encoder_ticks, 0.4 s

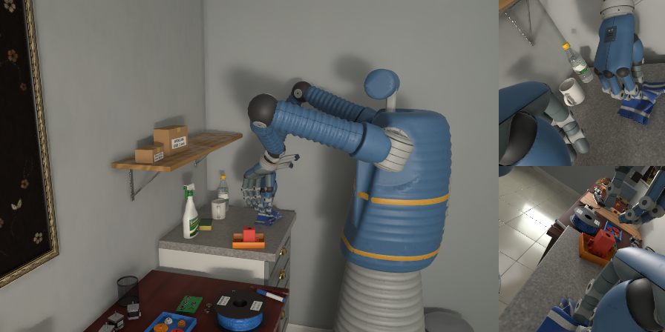R joints 118 12 -14 93 -122 54 28, 595 -344 937, 0 1 -100, 6 100 1, 0, tips 27 65 196, 37 88 200, 7 83 198, -22 82 194. L joints 111 18 61 116 -122 -44 76, 569 -79 1066, 0 0 -100, -77 64 0, 41, tips 27 -41 198, 37 -108 199, 7 -108 199, -22 -109 194. Torso joints 406. Camera 128 1709 1637, 26 -94 -21, -96 -27 0
3394,2183,1891,3106,659,2658,2365,0,27,65,196,37,88,200,7,83,198,-22,82,194,3309,2256,2739,3365,658,1543,2914,41,27,-41,198,37,-108,199,7,-108,199,-22,-109,194,406

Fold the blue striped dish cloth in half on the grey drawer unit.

3421,2180,1885,3126,659,2655,2368,0,30,84,189,36,74,194,7,80,196,-22,82,194,3308,2256,2739,3366,656,1542,2914,41,27,-42,198,37,-108,199,7,-108,199,-22,-109,194,406
